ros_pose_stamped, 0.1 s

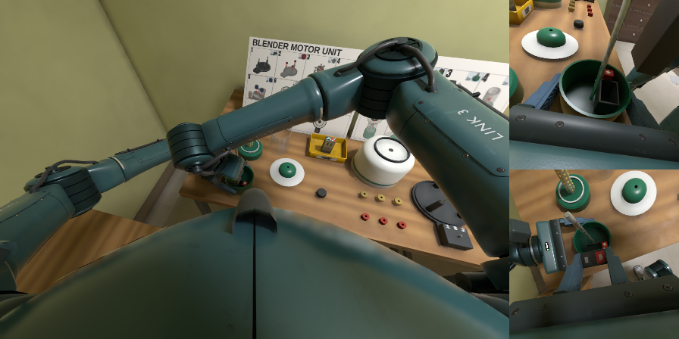R 392 59 142, 43 -19 -88, -41 -91 0, 34. L 434 47 27, -38 -84 -38, -91 41 0, 91. Base. Head 0 55. Camera 101 0 554, 57 0 -82, 0 -100 0
right_pose: {position: {x: 0.3924, y: 0.0595, z: 0.1423}, orientation: {x: 0.948, y: -0.204, z: 0.237, w: 0.052}}
right_gripper: {position: 0.0341}
left_pose: {position: {x: 0.4338, y: 0.0473, z: 0.0271}, orientation: {x: 0.450, y: -0.697, z: 0.302, w: 0.470}}
left_gripper: {position: 0.0913}
base: {forward: 0.0000, left: 0.0000, turn_left: 0.000}
head: {pan: -0.001, tilt: 0.959}

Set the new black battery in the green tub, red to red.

right_pose: {position: {x: 0.4037, y: 0.0612, z: 0.1310}, orientation: {x: 0.949, y: -0.205, z: 0.236, w: 0.048}}
right_gripper: {position: 0.0000}
left_pose: {position: {x: 0.4335, y: 0.0473, z: 0.0271}, orientation: {x: 0.450, y: -0.697, z: 0.302, w: 0.470}}
left_gripper: {position: 0.0816}
